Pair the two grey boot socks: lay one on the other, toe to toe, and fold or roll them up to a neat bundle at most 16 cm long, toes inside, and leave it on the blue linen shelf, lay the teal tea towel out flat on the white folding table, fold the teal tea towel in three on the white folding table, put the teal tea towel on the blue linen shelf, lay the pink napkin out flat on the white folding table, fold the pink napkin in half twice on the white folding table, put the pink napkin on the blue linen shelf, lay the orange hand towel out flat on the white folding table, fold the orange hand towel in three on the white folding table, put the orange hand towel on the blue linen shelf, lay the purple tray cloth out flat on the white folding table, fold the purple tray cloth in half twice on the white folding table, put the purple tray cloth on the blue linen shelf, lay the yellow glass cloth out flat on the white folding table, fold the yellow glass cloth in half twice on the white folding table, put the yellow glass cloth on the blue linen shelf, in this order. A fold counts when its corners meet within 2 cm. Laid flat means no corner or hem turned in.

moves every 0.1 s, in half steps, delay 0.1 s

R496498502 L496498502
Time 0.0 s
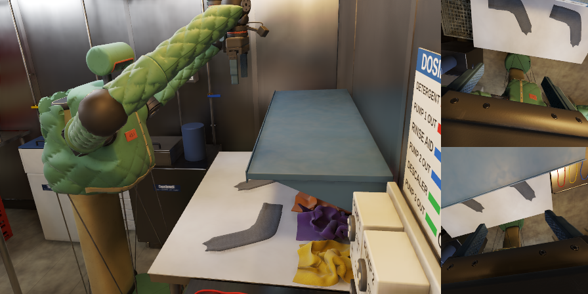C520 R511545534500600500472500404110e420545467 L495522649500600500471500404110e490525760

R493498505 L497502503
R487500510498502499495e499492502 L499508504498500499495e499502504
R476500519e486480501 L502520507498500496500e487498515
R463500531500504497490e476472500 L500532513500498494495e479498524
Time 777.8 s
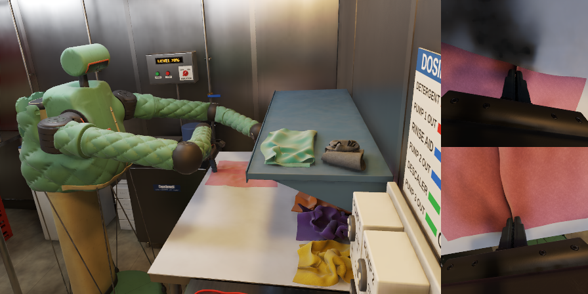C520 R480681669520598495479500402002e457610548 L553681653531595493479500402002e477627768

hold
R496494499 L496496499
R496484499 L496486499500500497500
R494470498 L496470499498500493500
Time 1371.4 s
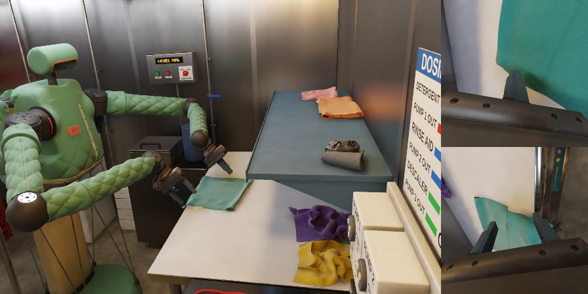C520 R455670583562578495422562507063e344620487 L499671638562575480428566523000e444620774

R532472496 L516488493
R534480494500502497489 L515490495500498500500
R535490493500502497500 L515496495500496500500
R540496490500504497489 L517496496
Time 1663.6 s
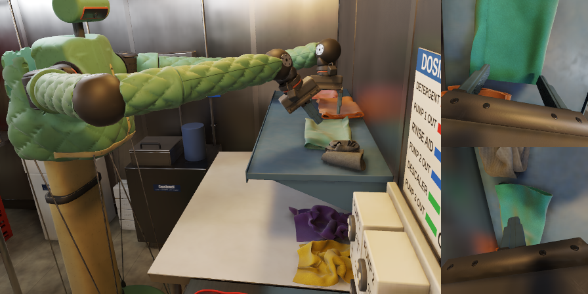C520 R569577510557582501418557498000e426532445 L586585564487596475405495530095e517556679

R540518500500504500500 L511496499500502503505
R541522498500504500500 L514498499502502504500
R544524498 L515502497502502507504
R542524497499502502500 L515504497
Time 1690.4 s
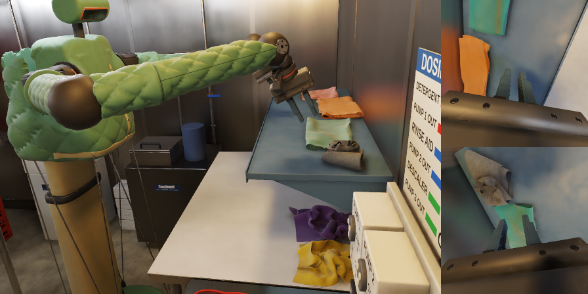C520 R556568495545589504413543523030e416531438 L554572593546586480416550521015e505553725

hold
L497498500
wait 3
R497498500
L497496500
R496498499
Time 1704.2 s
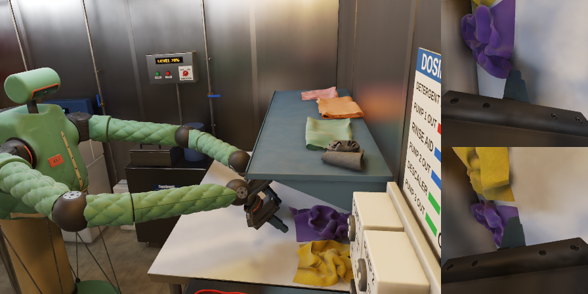C520 R542671512572570497430572503000e379619483 L542668553563572470435570530000e443633679

hold
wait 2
L499496504
hold
hold
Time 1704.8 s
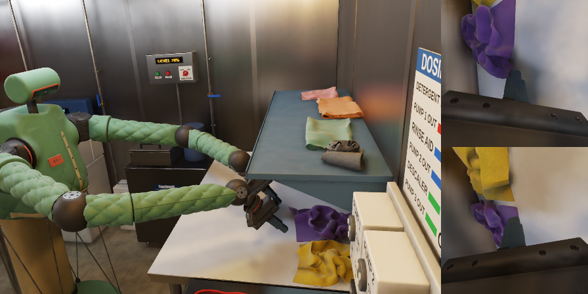C520 R542671512572570496431572503000e379619483 L543668553563572470435570530000e443633679

hold
R507498504 L512498502
R517502504 L527498499
R529506506500500503500 L544502498
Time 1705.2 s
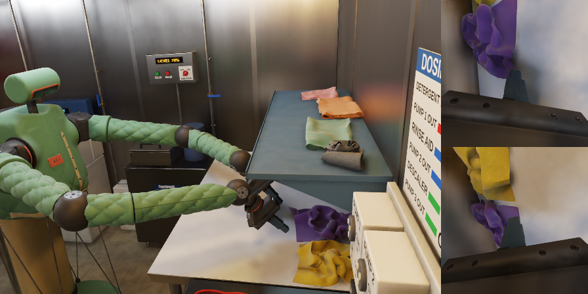C520 R543671513572569497431572503000e379620484 L545668553563572470435570530000e443633679

R539506504 L556506496e493498428
R544506506 L564508496498500499500
R542506507 L562506498
R530504508499500502500 L547508501
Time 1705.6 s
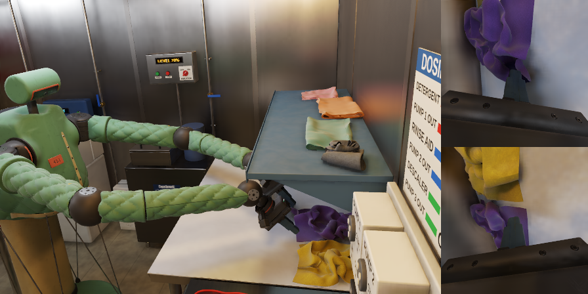C520 R553674513571571497429571503000e386622493 L558670552563572470435570530000e443631669

R519504506 L531508500500500497500
R506506505 L513514500
R499508504 L502518501
R497508503 L497522503
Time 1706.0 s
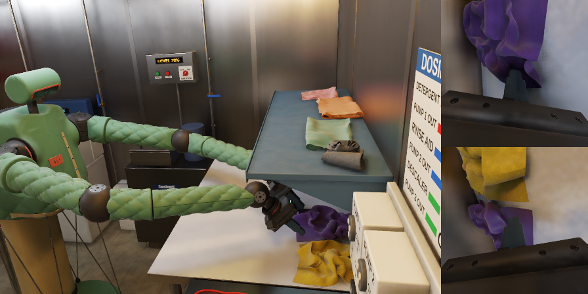C520 R557676514570571497429570503000e391623500 L564673551564571470436570530000e441632662

R497508503 L499524504
R496506505 L499520504
R496504502 L497512503
hold
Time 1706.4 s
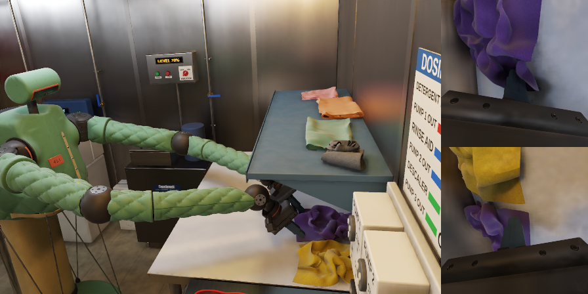C520 R557679514570571497429570503000e391625501 L564678551564571470436570530000e441635661

hold
hold
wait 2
R496496505 L496498502
R496498505 L496500502
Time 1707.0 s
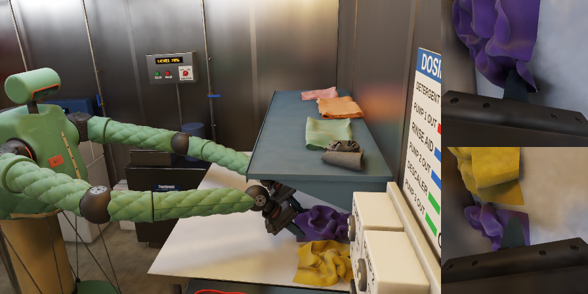C520 R557679514570571497429570503000e391625501 L564679551564571470436571530000e441635661

hold
R496498502 L497498503
R496500502 L497500503
hold
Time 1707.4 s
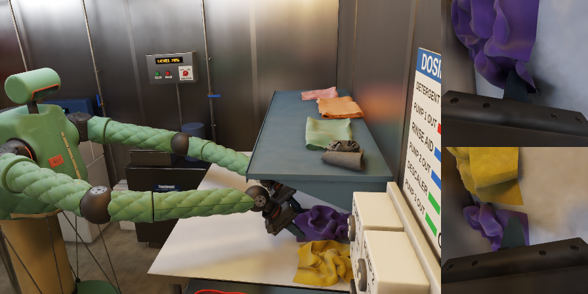C520 R557680514570571497429570503000e391625501 L564680551564571470436571530000e441636661

R496498505 L496500502
R496498505
R496500505 L496500502
L497500503
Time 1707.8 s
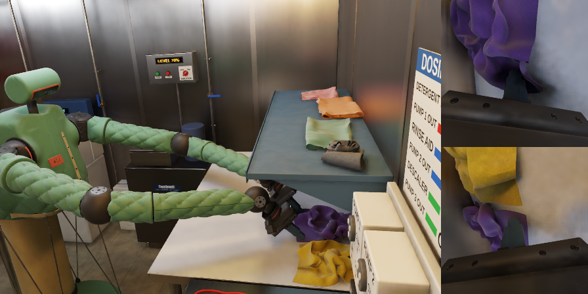C520 R557680514570571497429570503000e391626501 L564680551564571470436571530000e441636660

R495500503 L495500506
R490500505 L492502506
R485500508 L487500510
R479500509 L481500513
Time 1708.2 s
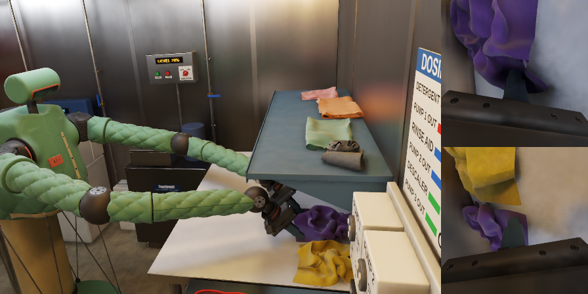C520 R556680514571571497429571503000e390626500 L564680552564571470436571530000e441636661

R475498510 L476500519500498500500
R470498514 L472500521
R467498517 L471500522
R466498515 L469500524500498503500
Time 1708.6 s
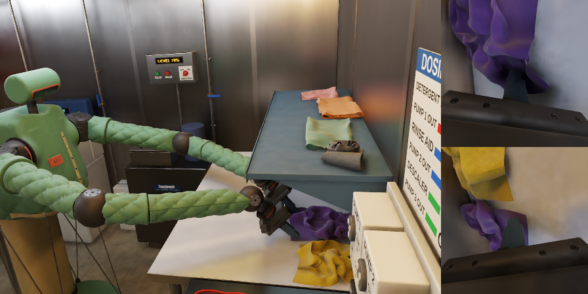C520 R552680516571571497429571503000e387625495 L559680554565570470436571529000e442638669

R464498517 L468500525
R463500516 L466500524
R464498517 L468500525
R466498518 L468500522
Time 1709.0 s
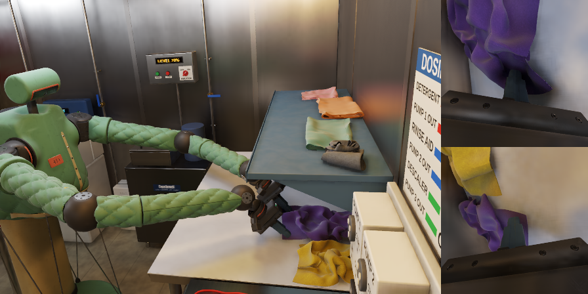C520 R544680519571571497429571503000e383624488 L553680559564571471435571529000e442639678

R467500517 L471500522500498500500
R469498515 L472500521
R470500514 L472500523
R470500517 L471500522
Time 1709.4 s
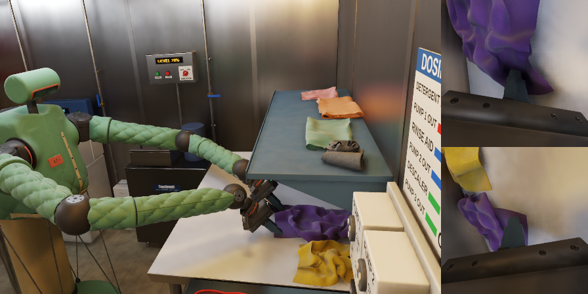C520 R538680522571571496429571503000e379623483 L546680563565570471436571528000e442641686

R467500517 L471500525
R466500515500502500500 L469500527500498503500
R464500517 L467500527
R463500519 L467500527500498500500
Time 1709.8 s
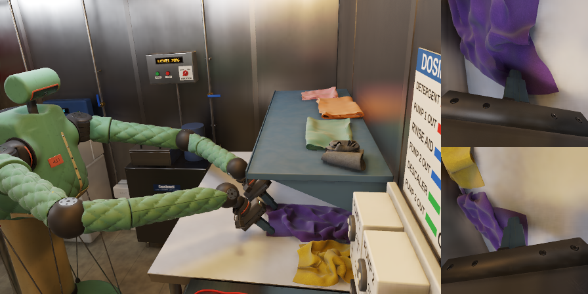C520 R531680525571571496429571503000e375623479 L540680568565571472435571528000e442642694

R463500519 L467500527500498500500
R463500521 L467502530
R463500521 L465500528502498501500
R464500517500502503500 L468500528
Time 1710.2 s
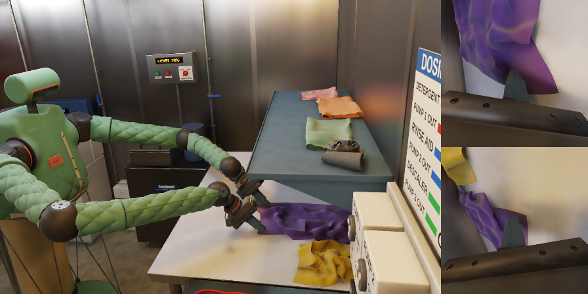C520 R524680529571570496430571503000e372623475 L533680573565570472435571527000e441644702

R466500518 L468500525
R466500518500502500500 L469500527499498502500
R466500518 L469500527
R469500515 L472502523500498500500
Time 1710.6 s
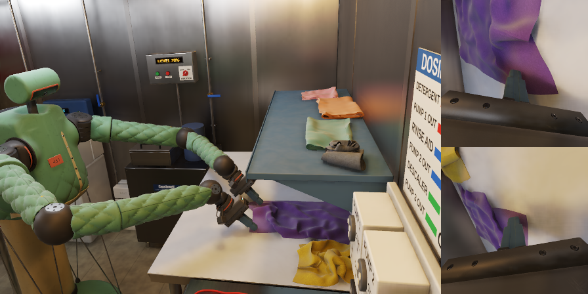C520 R517680533571571495429571504000e369624473 L527680578565571473434571526000e439645709

R471500515 L473500522
R474502515 L475500520502498501500
R477502512502502501500 L479500519
R478502510 L480500517
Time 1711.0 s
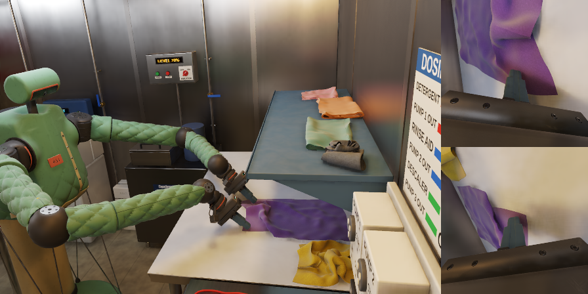C520 R511680536571571495430571504000e366624470 L521680583566570474434571526000e438646715

R481502510 L484500515
R485500508 L487500512
R489500504 L491500508500498500500
R492502503 L493500505
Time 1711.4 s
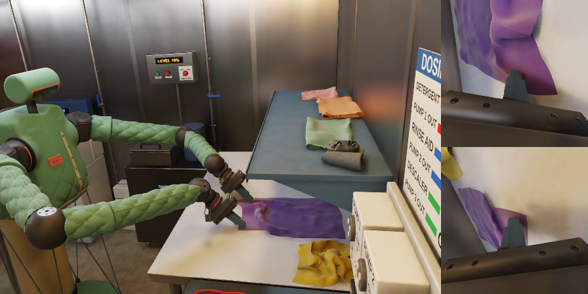C520 R507680538570571495429571505000e365625469 L518680586566571474434571526000e437646718

hold
L497500503
hold
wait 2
R495500503
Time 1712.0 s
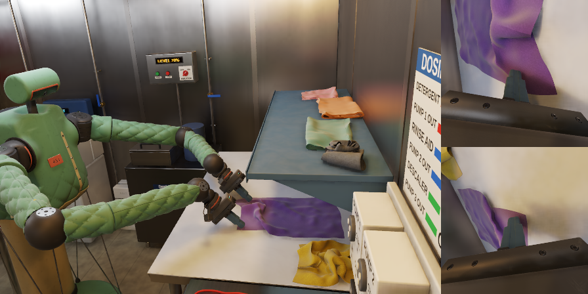C520 R507680538571571495430571505000e365625469 L517680586566570474434571525000e437646719

R492500503 L497500503
R486500504 L495500506
R479500506 L494498508
R474500506 L494498508
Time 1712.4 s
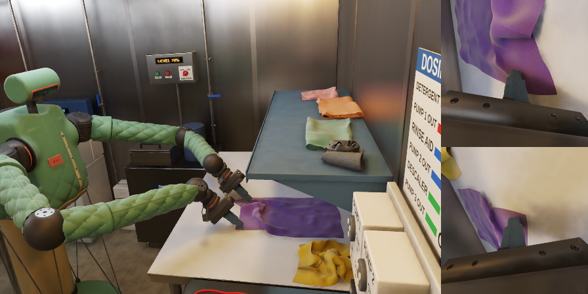C520 R505680539570571495429571505000e364625468 L517680587566570474434571525000e437646719

R469500508 L492500506
R467500508 L491500508
R465500510 L489500509
R462500510 L488500511
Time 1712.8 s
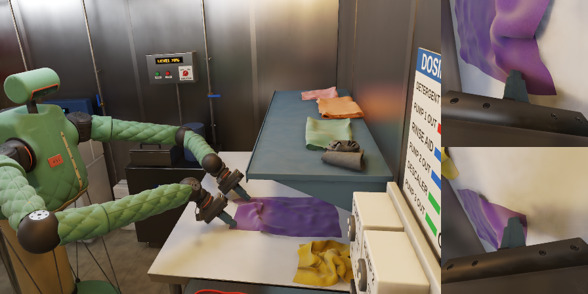C520 R498680540570571495429571505000e361625466 L515680588566570474434571525000e436647721

R462500510 L487500510
R462500510 L488500511
R465500510 L488500511
R465500510 L487500512
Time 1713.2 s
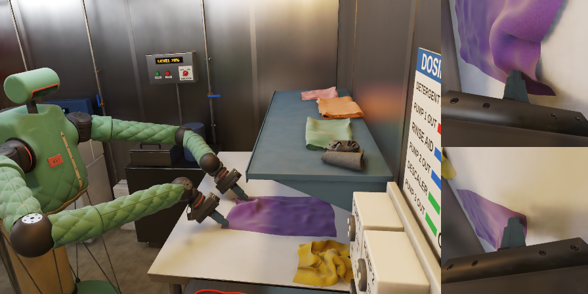C520 R491680542571571495430571505000e357626463 L513680590566570474434571525000e435647723

R465500510 L485500511
R468500510 L482500511
R468500512 L481500513
R467500511499502502500 L478498513
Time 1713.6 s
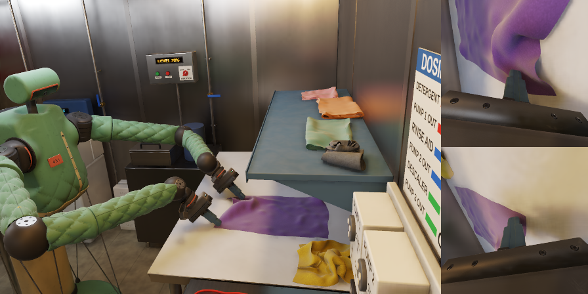C520 R484680544570571495429571505000e354626461 L510680592566570474434571525000e435647726

R464500514 L474498515500498503500
R464500514 L470500517
R461500514 L468500520
R461500514500502500500 L465498520
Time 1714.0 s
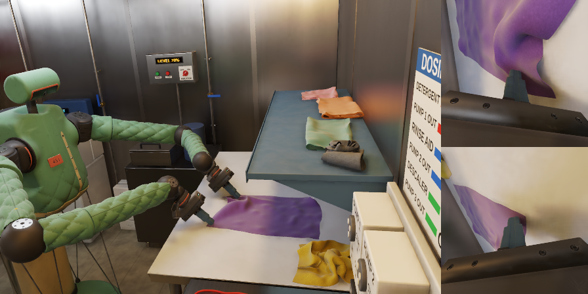C520 R477680547570571494429570506000e352627459 L504680595566571475433571524000e433648729

R461500514 L465500520500498500500
R464500514 L463500519
R464500514 L463500519
R464500514500502500500 L463500519
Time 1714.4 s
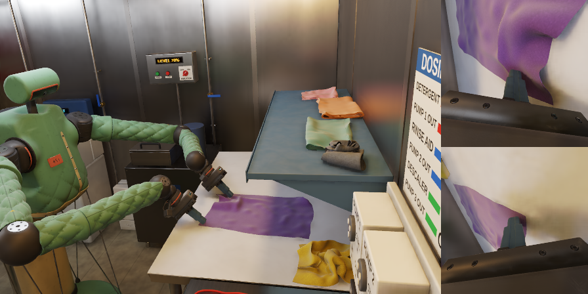C520 R469680550570571493430571506000e350628458 L496680599566571475433571524000e431649734

R467500514 L465500520500498500500
R470500514 L466500518
R468500512 L467500517
R472500511499502502500 L470500514502498501500
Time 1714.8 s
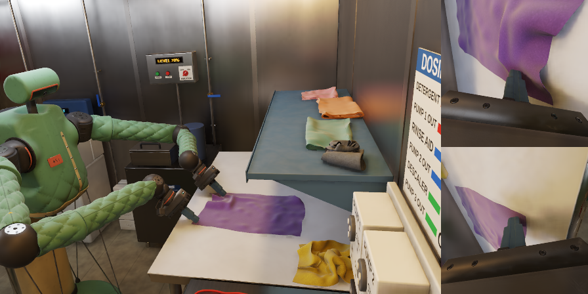C520 R463680553570571493430571507000e348629457 L489680603567570476434571523000e429649739

R477500509 L473500514
R481502507 L477500512
R482500506 L481500510
R488500505 L486500507
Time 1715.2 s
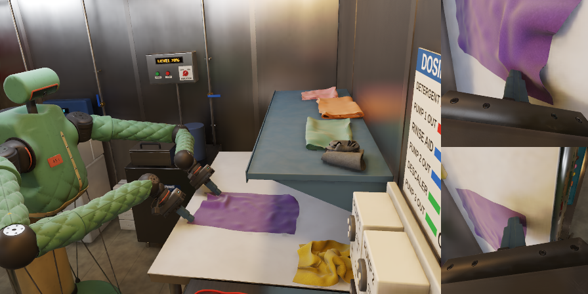C520 R458680554570571492430571507000e347630457 L484680605567571477433571523000e428650742

R492502503 L490500505
hold
hold
hold
R497492500 L500492500
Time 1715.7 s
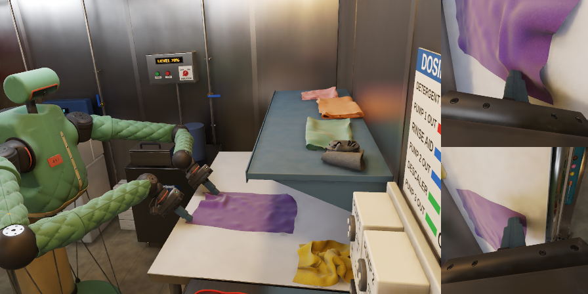C520 R457680555570571492430571507000e347630456 L482680606567571477433571523000e427650743

R496482499 L500482500
R497470500 L499468502
R497462500 L497460503
R496452502 L494454500
